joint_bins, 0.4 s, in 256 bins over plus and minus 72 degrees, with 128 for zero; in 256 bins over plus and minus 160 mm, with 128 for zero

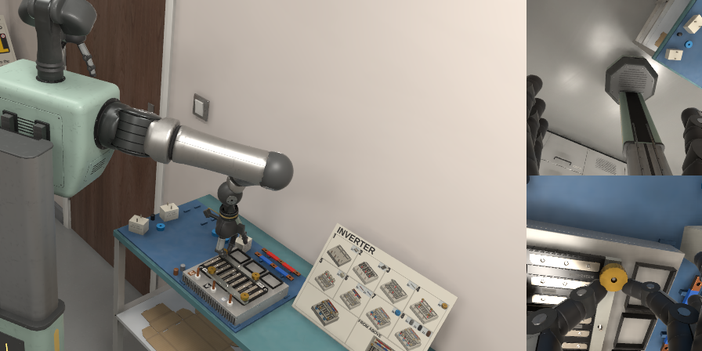R joints 67 78 -102 115 -55 -23 131, 368 -412 88, 9 -3 -100, 98 -17 10, 12, tips 0 -16 144, 23 80 144, 0 14 146, -23 80 144. L joints 150 38 -120 113 -84 46 -114, 436 208 548, 0 0 -100, 0 -100 0, 126, tips 0 76 145, 23 -74 147, 0 -74 147, -23 -74 147. Torso joints 923. Base. Camera -1082 -879 1239, 84 22 -49, 33 -93 14

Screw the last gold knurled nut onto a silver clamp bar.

126 126 131 128 123 125 163 6 128 126 129 128 137 123 128 130 129 128 137 122 128 127 128 128 128 128 128 255 128 128 128 128 128 128 128 128 128 128 128 128 128 128 128 128
